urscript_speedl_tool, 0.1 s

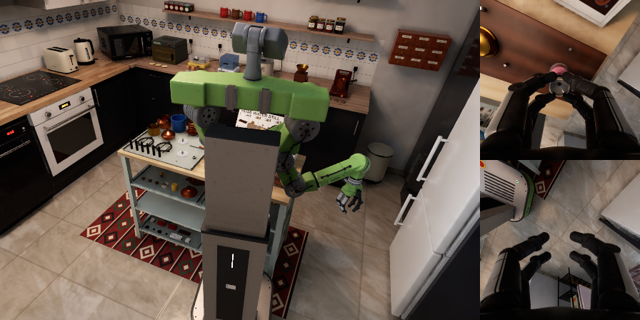R 582 997 1058, 3 100 -9, 96 0 27, 31, tips 18 -24 147, 18 23 146, -18 24 147, -18 -24 146. L 297 1010 1403, 0 100 0, 100 0 0, 6, tips 19 10 146, 18 -12 146, -18 -14 146, -18 12 146. Base. Camera 1109, 3 58 82, 100 -6 0

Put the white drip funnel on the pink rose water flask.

speedl(in_tool([0.000, 0.000, 0.000, 0.00, 0.00, 0.00]), a=5) # right
rq_move(193) # right
set_thumb([0.000, 0.000, 0.000]) # right
set_index([0.000, 0.000, 0.000]) # right
set_middle([0.000, 0.000, 0.000]) # right
set_ring([0.000, 0.000, 0.000]) # right
speedl(in_tool([-0.003, 0.000, 0.024, 0.00, 0.00, 0.00]), a=5) # left
rq_move(255) # left
set_thumb([0.000, 0.000, 0.000]) # left
set_index([0.000, 0.000, 0.000]) # left
set_middle([0.000, -0.009, 0.000]) # left
set_ring([0.000, 0.000, 0.000]) # left
set_base([0.000, 0.000, 0.00])
